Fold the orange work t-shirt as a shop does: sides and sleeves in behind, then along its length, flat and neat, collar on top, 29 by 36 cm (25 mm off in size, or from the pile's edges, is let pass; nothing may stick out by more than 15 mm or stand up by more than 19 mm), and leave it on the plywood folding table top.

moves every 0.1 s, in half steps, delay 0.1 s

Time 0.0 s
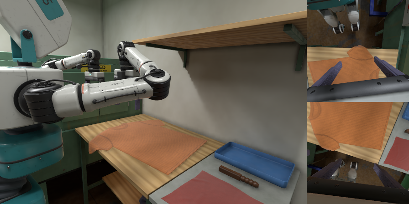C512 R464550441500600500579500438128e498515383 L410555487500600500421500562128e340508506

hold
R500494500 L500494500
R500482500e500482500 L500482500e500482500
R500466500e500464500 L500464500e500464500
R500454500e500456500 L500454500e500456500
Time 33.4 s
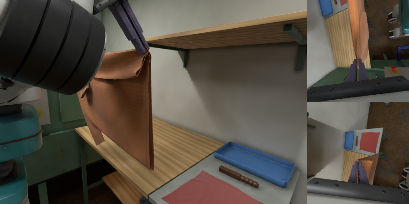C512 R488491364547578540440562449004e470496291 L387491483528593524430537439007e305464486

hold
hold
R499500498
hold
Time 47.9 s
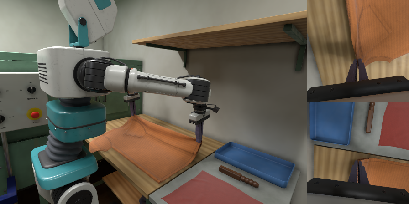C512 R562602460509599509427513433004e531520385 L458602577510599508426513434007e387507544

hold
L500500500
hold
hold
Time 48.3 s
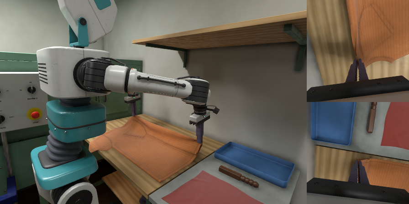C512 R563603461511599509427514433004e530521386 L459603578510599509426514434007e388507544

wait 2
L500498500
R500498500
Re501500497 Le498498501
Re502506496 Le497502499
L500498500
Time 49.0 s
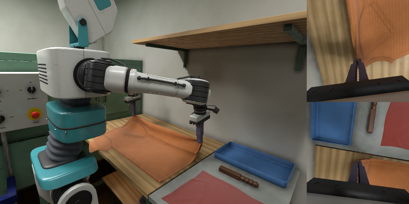C512 R563603461511599509427514433004e531521386 L459603577510599509427514434007e388507544

Re502514495 Le491512500
Re502520495 Le491518500
Re502524495 L498500501e491522500
R502496499e502520496 Le491518500
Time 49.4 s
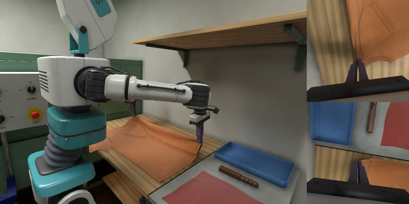C512 R563603461511599509427514433004e531524385 L459603577510599509426514434007e387510544

Re501520497 Le493518499
Re501518497 Le495518498
Re501520497 Le495520498
Re501522497 Le495520498
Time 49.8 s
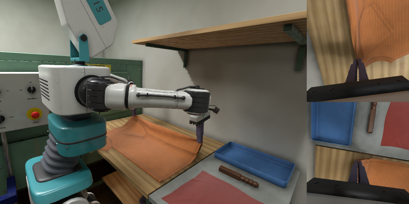C512 R563603461511599509427514433004e531529384 L459603577510599509427514434007e385514544

R500500500e500520500 Le495520498
Re500518500 Le495520498
Re500518500 Le496518498
Re500520500 L500502500e496520498
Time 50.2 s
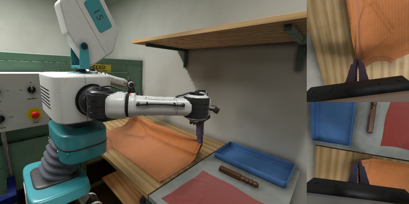C512 R563603461510599509427514433004e531533384 L459603578510599509427514434007e384519543

R500502500e500520500 Le496520498
Re500518500 Le498518497
hold
Re500506500 Le499506498
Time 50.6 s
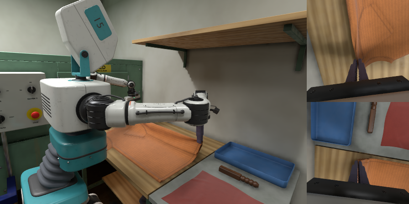C512 R563603461511599509427514433004e531538384 L459603577510599509427514434007e383523543

hold
hold
hold
hold
hold
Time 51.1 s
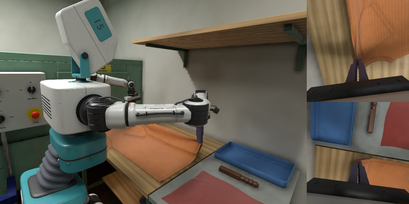C512 R563603461511599509427514433004e531538384 L459603577510599509427514434007e383524543

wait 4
R505508504 L505508504
R512516509502502499500 L510516510502500499500
R516522512 L515522514502500496500
R518524515502500499500 L518524515
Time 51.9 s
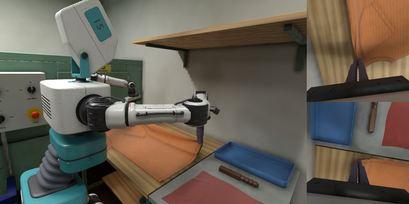C512 R565605462511599510426514434004e531539385 L460605578510599510427514434007e385525543

R521526518502500496500 L520526519503500498500
R525528520504500495500 L523530521503500498500
R526528522504500495500 L524530523504500495500
R527528524504500495500 L525528525504500495500
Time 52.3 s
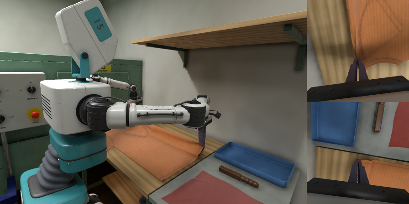C512 R569611466512599511427517434004e531542390 L464611582512599511427517434007e390529543

R527528524503500494500 L528526525504500495500
R528526525503500494500 L528526525504500495500
R528522525504500495500 L528524525506500494500
R527522524504500495500 L528522525506500494500
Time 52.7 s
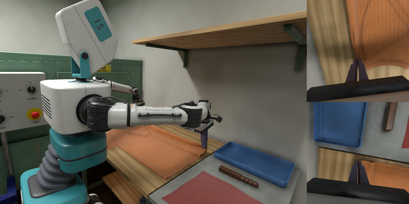C512 R574616471515598514427520435004e529545396 L470616587515598513427520434007e397534542

R526520522505500493500 L527520524506500494500
R525516520 L523516521504500495500
R521512518504500495500 L519512517504500495500
R517510513 L515510514
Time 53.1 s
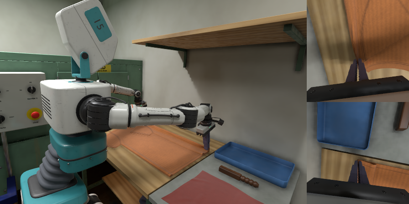C512 R581621477519597517428525435004e527548403 L476621593519597517428526435007e403540539

R510506506 L509506508503500498500
R504502502501500497500
hold
hold
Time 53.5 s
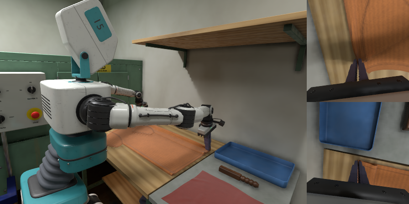C512 R583622479520596518429527436004e526549405 L478623595521596519429528436007e405542538

hold
R504500502500500500515 L502500503500500500507
R505500504500500500520 L505498504500500500517
R506500506 L507498505
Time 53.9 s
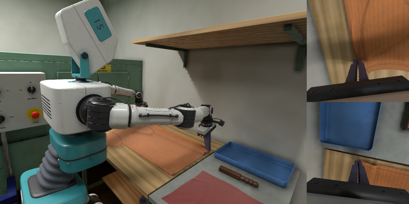C512 R583622479521596518429528436004e526549405 L478623595521596519429528436007e406542538

R507498505500502500530 L507498508500500500527
R508496507502500499500 L506498506
R507496508502500496503 L506498503502500499500
R505496504 L505496504
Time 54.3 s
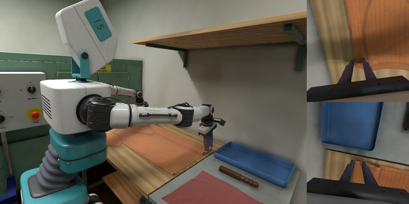C512 R585622480521596519429528436034e525549408 L480622597521596519429528436034e409543537

R504494502 L503494505502500499500
R505494504502500499500 L505494504501500497500
R506494506503500498500 L507494505502500496505
R508490507502500496500 L508490507502500496500
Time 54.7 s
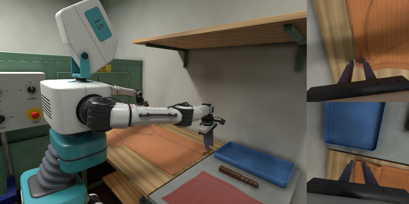C512 R585621481522596519429529436037e525549408 L480621597522596520429529436034e409543537

R510486510502500496500 L509486508502500496500
R510480510502500496500 L510478510504500495500
R508472507502500496500 L510472506503500498497
R503462501 L503464501502500499500
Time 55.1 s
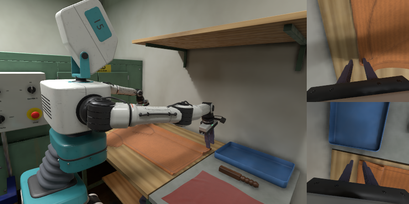C512 R588618483525594522430533437036e525548409 L483618599525594522430534437039e409542537

R497458495 L496458498
R491458492 L487458493498500501500
R485462490499500503500 L486462487
R491478492 L491476492498500501500
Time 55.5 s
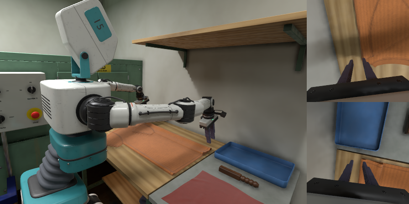C512 R587609482526594522430534437036e527543406 L482609599525594523430534437036e406536538

hold
hold
R500500500
hold
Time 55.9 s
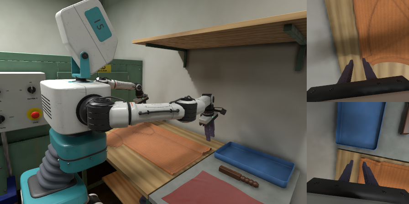C512 R586606481525594522430533437036e527542404 L481606598525594522430533437036e404534539

R500492500e499490503 L500494500e503488498
R502480499e499478503 L500480500e503474498
R500466500e499470503 L500464500e503468501
R497456499e498462501 L499454498e501460502
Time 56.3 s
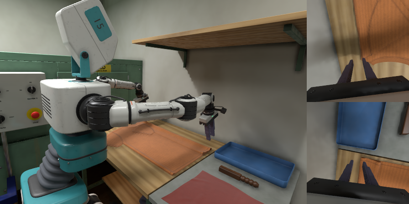C512 R586604481525594522429533437036e527539404 L481605598525594522430533437036e404531538

R499460498e500462500 L500460500e500462500
R502464499e499464503 L500464500e501466502
R500464500e499464503 L500464500e501466502
R498462501e499462503 L500462500e503460501
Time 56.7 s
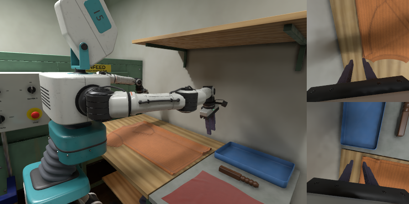C512 R586594481524594522429533437036e527531404 L481594598525594522430533437036e404523538

R499462498e500460500 L500462500e503460501
R500460500e500460500 L500460500e501460502
R500458500e499458503 L500458500e503458501
R500460500e499460503 L500460500e500458500
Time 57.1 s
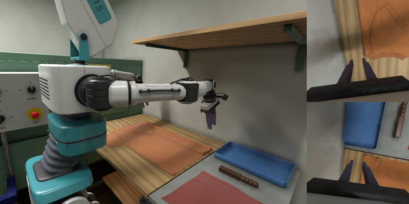C512 R586585481525594522429533437036e527522404 L481586598525594522430533437036e404514538

R500462500e499460503 L500462500e501462502
R500464500e499460503 L500462500e503460501
R500468500e499462503 L500468500e500462500
R500480500e500474500 L500478500e501474502
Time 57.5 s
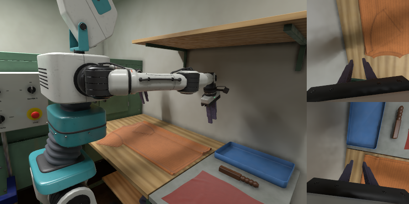C512 R586578481524594522429533437036e527513404 L481578598525594522430533437036e404505538

hold
hold
R502498499
hold
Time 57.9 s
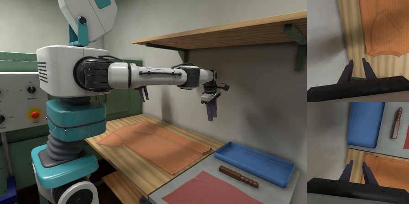C512 R586574481524594522429533437036e527510404 L481574598525594522430533437036e404502539

hold
R492502493498498501500 L494502485499498503500
R482506485497498502504 L488506470498498504505
R477508479498500504500 L483506461498500504500
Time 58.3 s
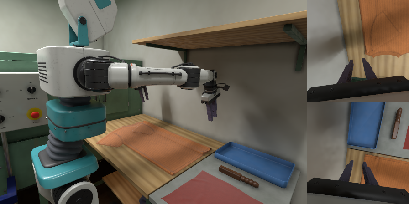C512 R585574481524595522430532437036e528510403 L480574596524595522430532436036e403501539

R473510476496500505500 L480506456498500504503
R469512474496500505500 L476510449498500504500
R465514471496500505500 L473512444495500503504
R463516468496500505500 L469512442496500505500
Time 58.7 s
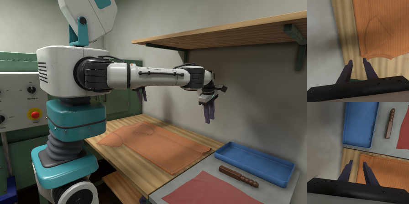C512 R579576476522596519429529436040e530510396 L476576587521596520429530436041e395497541

R462516466497500506500 L467516438496500505500
R460518465497500506500 L467518434494500506500
R457520465494500506505 L464518433494500506500
R455522461494500506500 L462520432494500506500e473486501
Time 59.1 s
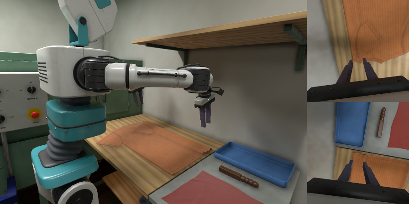C512 R571580468518597517428525435040e531511387 L469580572518597517428525435040e387494543

R456524458495500507503 L460522429494500506503
R456524458495500507500 L459522427494500506500
R454524459495500507500 L456524426494500506500e469514506
R452526460496500505500 L452526428494500506500e467520507
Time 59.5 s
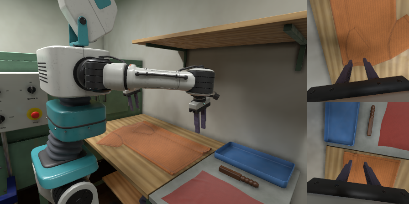C512 R561585459514598513427519434045e532512378 L460584556515598514428520434043e380492543

R451528459496500505500 L451528429494500506500e477514504
R451528459495500507500 L452528428494500506500e480506502
R454528459495500507500 L451528429495500507500e485506502
R454528459494500506500 L450528432494500506500e483520503
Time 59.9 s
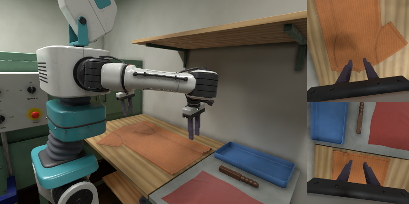C512 R550591449511599509426514434043e531514370 L450590540511599510427515433043e374495544

R454528459494500506500 L449530434494500506500e475528505
R456528463497500506500 L448528437494500506500
R458528462497500506500 L449528439496500505500
R459528464496500505500 L451530442496502505500
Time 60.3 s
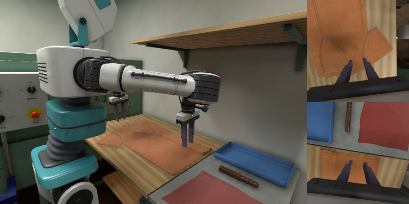C512 R540598441507600506426509433043e530516363 L439597525507600507427510433043e369499545

R460528465496498505500 L452532444494500506500
R462530466496500505500 L454530448496500505500e489534501
R464528470496500505500 L456528451498500504500
R468526472 L458528455496500505500
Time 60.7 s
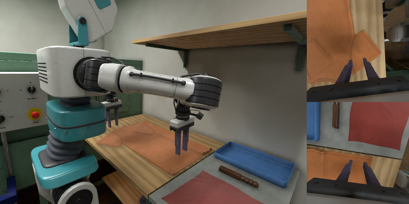C512 R532604432504600503426505433043e528518358 L428603513504600504426505433043e367505545

R471524473498500504500 L459528459
R472522475e496500489 L463524463498500504500
R475520480497500502500 L468522468497500502500e489530497
R481516483 L473520472497500502500e483532498
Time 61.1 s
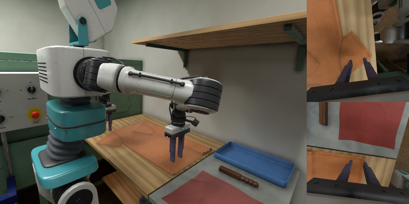C512 R525609427501600501426502433043e527519354 L420609504501600502426502433043e366510545

R482514485499500503500 L477516479e494520497
R491508492 L487508489e497506499
hold
hold
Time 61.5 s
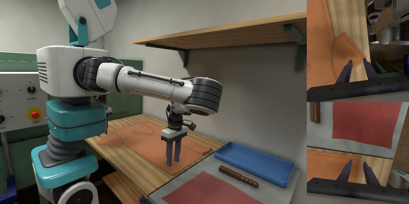C512 R521613423500600500426500433043e527519353 L415613498500600500426500433043e364514545

R500500500 L500500500
R500502500 L499502498
R499516498 L495516491
R496530498501500497500 L489528485502502499500
R496534498502500496500 L487532485502502496500e495532496
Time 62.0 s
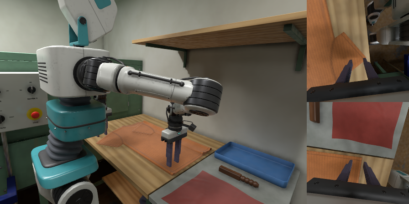C512 R521614423500600500426500433043e527520353 L414614497500600500426500433043e364516545

R496530498504500495500 L486530487502500496500e487536493
R496528498 L488528491e493528495
R499524498 L492524493502500499500e500522496
R500520500502500499500 L496520498e499514498
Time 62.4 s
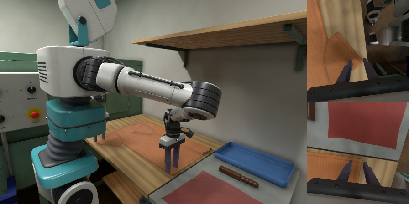C512 R520621422503600502426503433043e526522353 L411621495502600502426503433043e364522544

R500514500 L500514500e502508499
R500512500 L500512500e504504500
R500510500 L499510498
R500508500 L500506500
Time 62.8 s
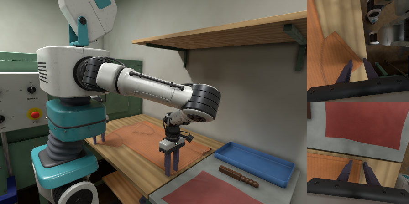C512 R520625422503600503426504433043e526524354 L411624494502600503426503433043e364525543

R500506500 L500506500
L500506500500500500500
hold
hold
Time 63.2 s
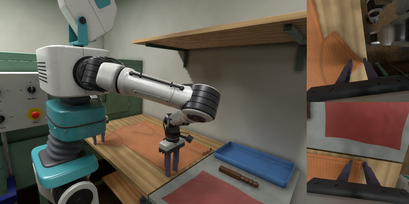C512 R520625422503600503426504433043e526524354 L411625494503600503426504433043e364525543

hold
R500506500500500500496 L500506500500500500497
L500506500500500500497
hold
R500506500500500500506 L501506502500500500497
hold
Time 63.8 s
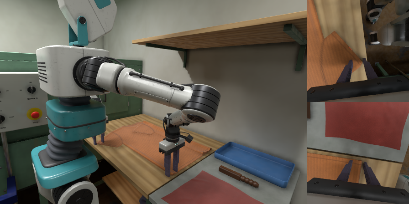C512 R520625422504600503426505433039e526524354 L411625494503600503426504433040e364525543

hold
R500506500498500501496 L500506500498500501497
hold
hold
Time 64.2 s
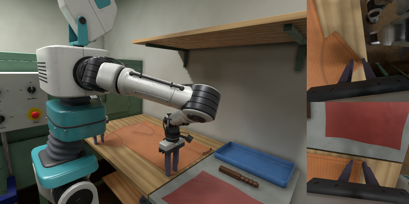C512 R520625422504600503426504433039e526524354 L411625494503600503425504433034e364525543

R500506500500500500506
R500506500501500502490 L500506500501500502497
R499506498499500503497
L497506499498500501500
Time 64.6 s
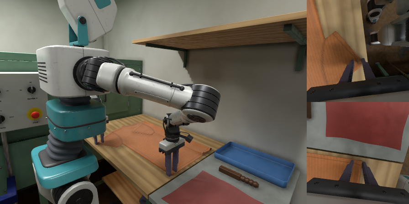C512 R520625423504600503426505433035e526524354 L411625494503600503425505433032e364525543

R499506498
hold
R498506497498500501497
hold
hold
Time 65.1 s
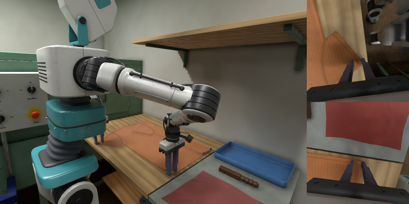C512 R520625423504600503426505433032e526524354 L411625494504600503425505434032e364525543

R499506498498500501509
hold
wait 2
R498506497501502502490
R498506497499502503514
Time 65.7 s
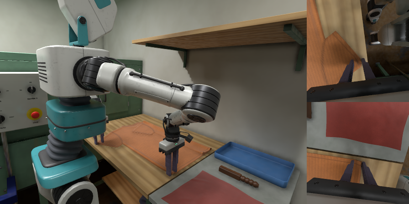C512 R521625423504600503426505433031e526524354 L411625494504600503425505434032e364525543

hold
R498506497498500501500
R498506497498500501493
R498506497498500501483 L497506499499500503496
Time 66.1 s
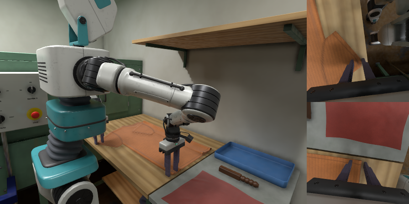C512 R521625423504600503426505433045e526524354 L411625494504600503425505434032e364525543

hold
hold
hold
hold
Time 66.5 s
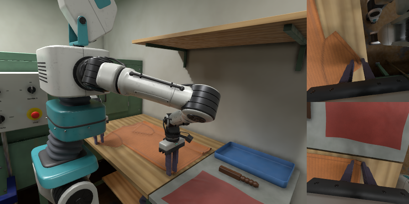C512 R520625423504600503426505433028e526524354 L411625494503600503425505434028e364525543

hold
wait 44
R498506497499500503496 L497506499498500501496
hold
hold
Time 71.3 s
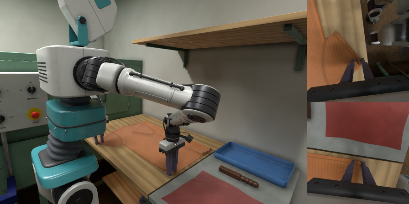C512 R520625423504600503426505433028e526524354 L411625494504600503425505434026e364525543

L496506498499500503497
R498506497498500501497
hold
hold
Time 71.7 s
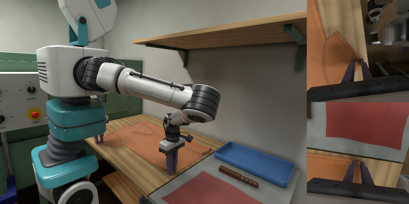C512 R521625423504600503426505433021e526524354 L411625494504600504425505434022e364525543

R498506497498500501497 L496506498498498501497
L496506498498498501508
hold
R498506497499500503497 L496506498498500504497
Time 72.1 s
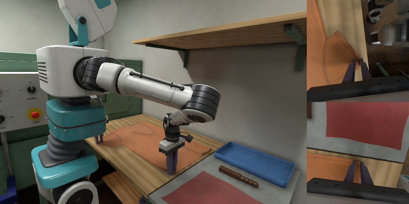C512 R521625423504600503426505433019e526524354 L411625494504600504426505433019e364525543

hold
hold
hold
hold
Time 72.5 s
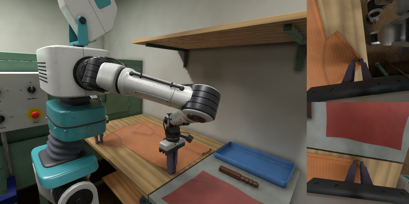C512 R521625423504600503426505433016e526524354 L411625494503600503426504433017e364525543

L497506499498500501497
hold
hold
R498508497498502501496 L496506498499500503497
